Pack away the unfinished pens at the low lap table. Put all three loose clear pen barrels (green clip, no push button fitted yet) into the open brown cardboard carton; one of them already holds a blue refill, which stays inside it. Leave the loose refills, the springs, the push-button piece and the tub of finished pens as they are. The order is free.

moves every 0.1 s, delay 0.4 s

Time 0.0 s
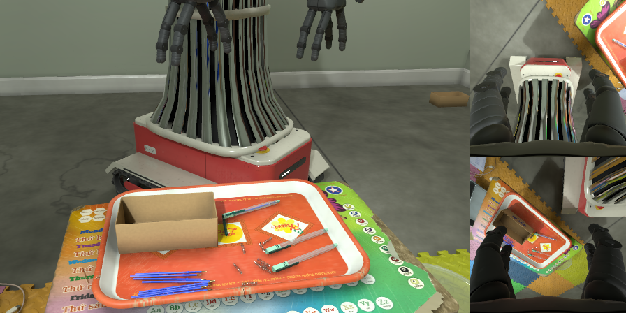C525 R481539451499600500560500580126t518426647i518574647m482574647r482426647e407445456 L551546500500600500439500421126t518574647i518426647m482426647r482574647e530474577

R500499500 L500499500
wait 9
R501498499500502500500t500504500i500496500m500496500r500504500
R503498497500506500500t500507500i500493500m500493500r500507500
R506498494500511499500t500510500i500490500m500490500r500510500
R508498492500515498500t500510500i500490500m500490500r500510500
R510499491500518499500t500509500i500489500m500489500r500511500
R511499490500520499500t500507500i500489500m500489500r500511500
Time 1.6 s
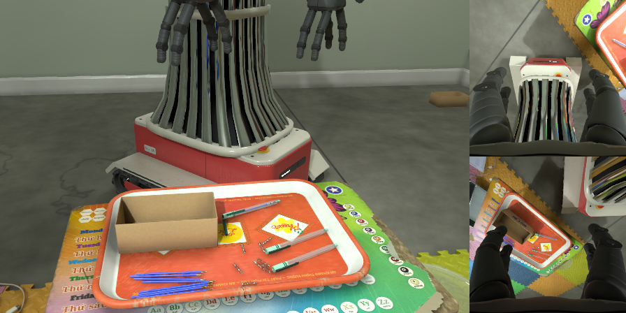C525 R481539451499600500563500578124t518430647i518570647m482570647r482430647e407446456 L551546500500600500439500421126t518574647i518426647m482426647r482574647e530474577

R513497487499520499500t500505500i500489500m500489500r500511500
R515496485499520498500t500505500i500489500m500489500r500511500
R518496483499520498500t500506500i500489498m500489498r500511498
R520496481500520499500t500507500i500489494m500489494r500511494
R523494480500520499500t500508500i500489490m500489490r500511490
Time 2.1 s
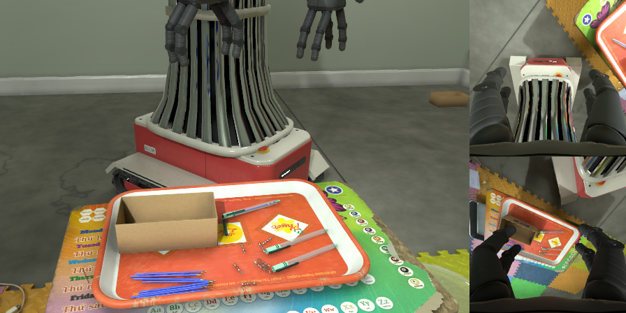C525 R487539446502600500585499553095t518443647i518554647m482554647r482446647e410451460 L552546500500600500439500421126t518574647i518426647m482426647r482574647e530474577

R523494481500520498500t500509498i500490487m500490487r500510487
R523495481499519498500t500509494i500490489m500490489r500510489e524516506
R523496480499519499500t500509491i500490493m500490493r500510493
R523496479500520499500t500509488i500490497m500490497r500510497
R523495478500520498500t500509489i500490499m500490499r500510499
